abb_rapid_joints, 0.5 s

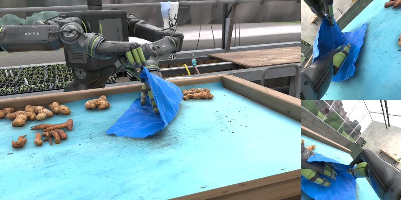R joints 81 97 -82 125 55 -24 38, 475 -366 1022, 52 11 -85, 82 19 53, 0, tips 14 40 125, 16 52 126, 6 45 63, -10 43 56, -22 41 51. L joints 77 -13 -92 74 41 -53 52, 453 -280 878, 14 -14 -98, -65 74 -20, 29, tips 55 -104 74, 26 -142 99, 4 -154 102, -17 -143 100, -39 -123 85. Torso joints 377. Camera 843 -971 1181, -48 82 -31, 87 49 -5
T_ROB_R: MoveAbsJ [80.9,97.2,-82.1,124.6,54.8,-23.9,37.8], vmax, fine, tool0;
T_ROB_R: g_MoveTo 0.0;
T_ROB_R: Set_thumb [14.2,40.5,125.3];
T_ROB_R: Set_index [16.4,52.3,125.8];
T_ROB_R: Set_middle [6.3,45.1,62.6];
T_ROB_R: Set_ring [-10.4,43.1,55.9];
T_ROB_R: Set_little [-21.7,41.5,51.0];
T_ROB_L: MoveAbsJ [76.9,-12.9,-91.6,74.1,40.9,-52.9,51.9], vmax, fine, tool0;
T_ROB_L: g_MoveTo 29.1;
T_ROB_L: Set_thumb [55.1,-103.7,74.0];
T_ROB_L: Set_index [26.3,-141.8,98.8];
T_ROB_L: Set_middle [4.1,-153.9,102.0];
T_ROB_L: Set_ring [-17.2,-143.1,99.6];
T_ROB_L: Set_little [-39.5,-122.9,84.9];
Set_torso [377.3];

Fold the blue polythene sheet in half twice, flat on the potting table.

T_ROB_R: MoveAbsJ [80.8,97.3,-82.0,124.5,55.0,-23.8,37.5], vmax, fine, tool0;
T_ROB_R: Set_thumb [16.6,61.3,117.3];
T_ROB_R: Set_index [20.3,33.1,118.1];
T_ROB_R: Set_middle [6.3,45.2,62.5];
T_ROB_R: Set_ring [-10.6,43.4,55.5];
T_ROB_R: Set_little [-20.9,40.6,52.0];
T_ROB_L: MoveAbsJ [80.4,-1.3,-91.3,82.4,62.3,-46.2,26.0], vmax, fine, tool0;
T_ROB_L: g_MoveTo 28.9;
T_ROB_L: Set_thumb [55.4,-103.4,74.6];
T_ROB_L: Set_index [27.2,-141.0,99.7];
T_ROB_L: Set_middle [4.2,-153.8,102.1];
T_ROB_L: Set_ring [-17.6,-142.6,99.3];
T_ROB_L: Set_little [-39.5,-122.1,85.8];
Set_torso [376.5];
